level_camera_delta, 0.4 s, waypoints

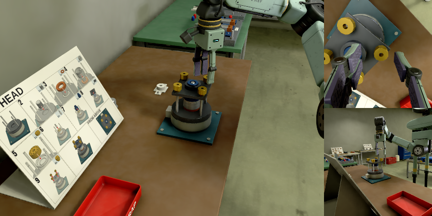R 129 423 835, 0 100 0, 37 0 -93, 50. Base. Camera 643, 0 55 84, 100 1 0

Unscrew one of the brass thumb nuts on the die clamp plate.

R494519491 B500500500
